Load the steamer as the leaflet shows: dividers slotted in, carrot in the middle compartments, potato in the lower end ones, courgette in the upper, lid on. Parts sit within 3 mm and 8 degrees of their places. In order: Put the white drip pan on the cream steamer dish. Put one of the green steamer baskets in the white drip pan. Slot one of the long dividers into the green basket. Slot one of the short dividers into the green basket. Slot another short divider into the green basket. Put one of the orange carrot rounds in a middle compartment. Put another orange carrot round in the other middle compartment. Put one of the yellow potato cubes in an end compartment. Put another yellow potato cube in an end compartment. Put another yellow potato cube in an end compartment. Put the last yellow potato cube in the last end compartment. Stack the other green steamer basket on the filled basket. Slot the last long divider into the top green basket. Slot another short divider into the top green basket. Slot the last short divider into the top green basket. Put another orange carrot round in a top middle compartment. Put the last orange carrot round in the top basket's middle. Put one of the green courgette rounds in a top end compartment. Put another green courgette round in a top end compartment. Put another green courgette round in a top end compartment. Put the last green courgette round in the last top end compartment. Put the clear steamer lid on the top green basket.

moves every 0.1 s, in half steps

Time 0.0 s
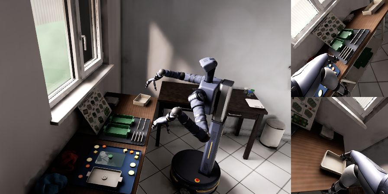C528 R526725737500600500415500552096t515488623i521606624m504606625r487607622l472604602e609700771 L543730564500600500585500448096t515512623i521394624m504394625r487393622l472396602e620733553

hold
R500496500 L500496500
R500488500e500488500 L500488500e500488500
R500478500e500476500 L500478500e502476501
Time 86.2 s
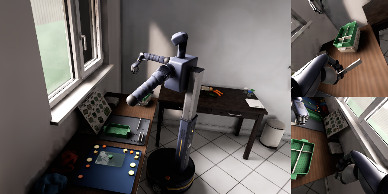C528 R482710804500600500423500436014t515532625i521561625m504561626r488562622l472563609e570665791 L499751701499600504533504406000t515460624i524447626m506446626r491460559l480462554e485689597

L509480606502530501500e468522597
L509480606502530501500e471514600
L506480608503530499500
L505480607503530499500
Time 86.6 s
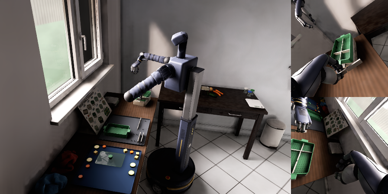C528 R482710804500600500423500436014t515532625i521561625m504561626r488562622l472563609e570665791 L500747725501600505510505401000t515460624i524447626m506446626r491460559l480462554e478692619

L505480607502530501500
L503480611502530501500
L503482611501530498500
L506486608503530499500
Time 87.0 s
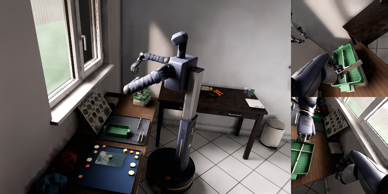C528 R482710804500600500423500436014t515532625i521561625m504561626r488562622l472563609e570665791 L501743749502600505487505401000t515460624i524446626m506446626r491460559l480462554e475688643

L507490606503530499500
L506496601502530501500
L507502593502526501500
L505510567503518499500
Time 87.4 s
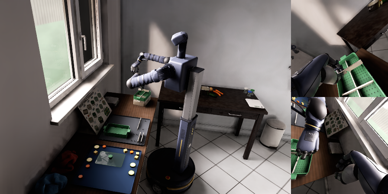C528 R482710804500600500423500436014t515532625i521561625m504561626r488562622l472563609e570665791 L503743771504600505467506406000t515460624i524446626m506446626r491460559l480462554e479684666

L502514539503510499500
L499512515502506501500
hold
L499502497
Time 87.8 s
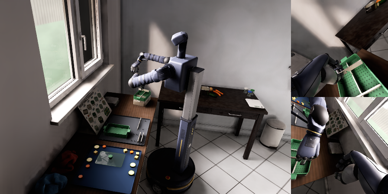C528 R482710804500600500423500436014t515532625i521561625m504561626r488562622l472563609e570665791 L502745774504600506463507407000t515460624i524446626m506446626r491460559l480462554e483685672

hold
L500502500
hold
hold
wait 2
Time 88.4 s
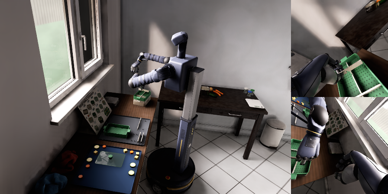C528 R482710804500600500423500436014t515532625i521561625m504561626r488562622l472563609e570665791 L502745774504600506463507407000t515460624i524446626m506446626r491460559l480462554e483685672

L499506497504496506500
L497510495509494509500
L497512495508496507500e494502487
L501514498
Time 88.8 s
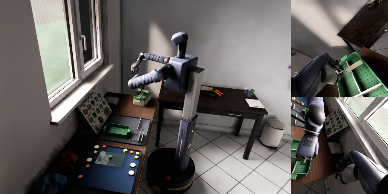C528 R482710804500600500423500436014t515532625i521561625m504561626r488562622l472563609e570665791 L502747773499599511465510407000t515460624i524446626m506446626r491460559l480462554e482686669

L503512499
L507510498
L505508497
L503512499
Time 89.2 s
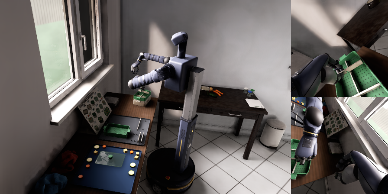C528 R482710804500600500423500436014t515532625i521561625m504561626r488562622l472563609e570665791 L503750773499599511465510407000t515460624i524446626m506446626r491460559l480462554e482687669

L498512499499500497500
L498510499
hold
L500502500
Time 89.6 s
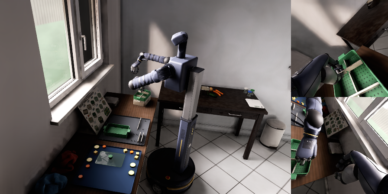C528 R482710804500600500423500436014t515532625i521561625m504561626r488562622l472563609e570665791 L502752773500599510466510407000t515460624i524446626m506446626r491460559l480462554e483688670

hold
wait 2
L499502502503500499500
L501504503
L502506501503500499500
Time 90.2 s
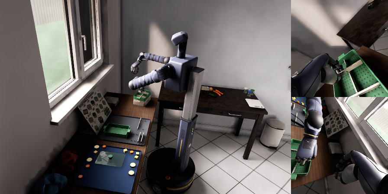C528 R482710804500600500423500436014t515532625i521561625m504561626r488562622l472563609e570665791 L502752773501599511466511407000t515460624i524446626m506446626r491460559l480462554e484688670

L500508500
L498510499
L500512500499500497500
L499516502497500495500
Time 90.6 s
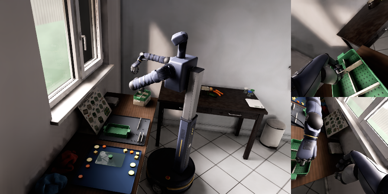C528 R482710804500600500423500436014t515532625i521561625m504561626r488562622l472563609e570665791 L502754774501599512466512407000t515460624i524446626m506446626r491460559l480462554e485689670

L497518501496500492500
L498518499498498493500
L500514500
L500508500500500500500
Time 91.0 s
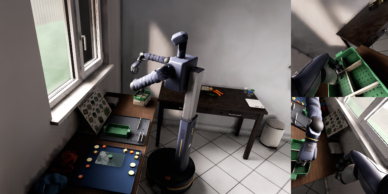C528 R482710804500600500423500436014t515532625i521561625m504561626r488562622l472563609e570665791 L502758774506599510467512406000t515460624i524447626m506446626r491460559l480462554e487691671

L500504500
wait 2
Lt501491497i499505498m500505498l499500500
Lt500499500i500499500m500501500l500500501
Lt500501500i500498500m500498500l501500500
Lt500503500i500497500m500497500l501500500
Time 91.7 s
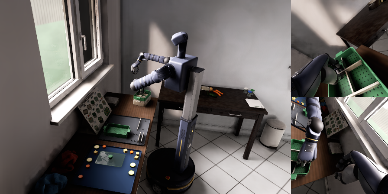C528 R482710804500600500423500436014t515532625i521561625m504561626r488562622l472563609e570665791 L502758774506599510467512406002t515462625i524445626m506445626r490460559l479462555e487691671

Lt500503500i500496500m500496500
Lt500508500i500492500m500493500r500500502l500500501
Lt500508500i500492500m500493500r500500503l500500503
Lt500506500r500500504
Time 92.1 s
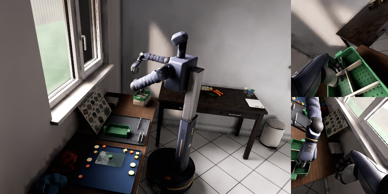C528 R482710804500600500423500436014t515532625i521561625m504561626r488562622l472563609e570665791 L502759774506599510467512406012t515466625i524440626m506440626r491460560l479462555e487691671

Lr499499503
Lr499499503l500500501
Li499500500r500500502l500500501
Lr500500502
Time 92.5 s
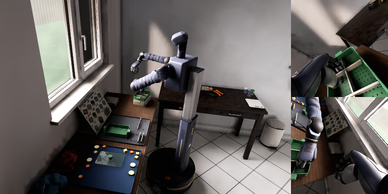C528 R482710804500600500423500436014t515532625i521561625m504561626r488562622l472563609e570665791 L502759774506599510467512406020t515471625i524436626m507436626r490460565l479462558e487691671

Lr500500502l500499501
hold
L500488500r500500501l500499501
L500468500
L499454497
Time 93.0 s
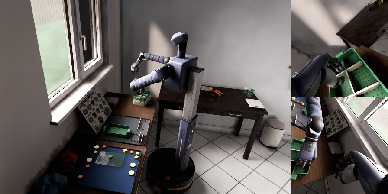C528 R482710804500600500423500436014t515532625i521561625m504561626r488562622l472563609e570665791 L502757774506599510467512406020t515471625i523436626m507436626r490460566l478461559e486690671

L499446491e473474487
L492448474e465472472
L484452453
L482462448
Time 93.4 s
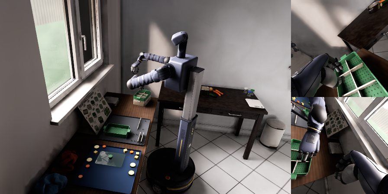C528 R482710804500600500423500436014t515532625i521561625m504561626r488562622l472563609e570665791 L501746770506599510467512406020t515471625i523436626m507436626r490460566l478461559e479685664

L485474457
L492486474
L499496491
hold
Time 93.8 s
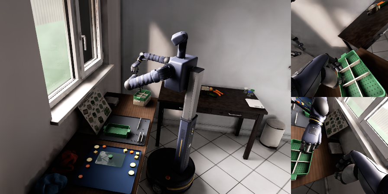C528 R482710804500600500423500436014t515532625i521561625m504561626r488562622l472563609e570665791 L498741762506599511467512406020t515471625i523436626m507436626r490460566l478461559e475683657

hold
hold
Lt500501500i500498500m500500499
Lt500510501i499488502m499509493
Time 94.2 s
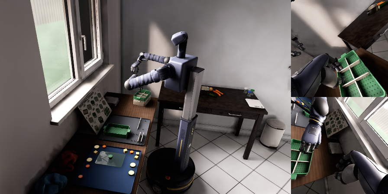C528 R482710804500600500423500436014t515532625i521561625m504561626r488562622l472563609e570665791 L498741762506599510467512406020t515471625i523436626m507436626r490460566l478461559e475683657

Lt500524502i497473502m498519476
Lt501534500i496465499m499518462
Lt500532497i493471496m500510460
Lt500521496m501503476
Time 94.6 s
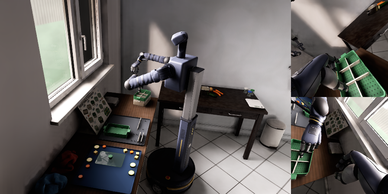C528 R482710804500600500423500436014t515532625i521561625m504561626r488562622l472563609e570665791 L498741762506599510467512406059t515502626i519401626m505456588r490460566l478461559e475683658

Lm501500487
Lm501501494
Lm500500496
Le505510497
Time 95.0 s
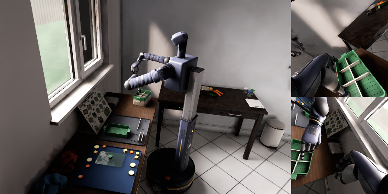C528 R482710804500600500423500436014t515532625i521561625m504561626r488562622l472563609e570665791 L498741762506599510467512406072t515512623i516395624m506457575r490460566l478461559e475683658

Le517532493
Le528548492
Le536554493
Le541554497
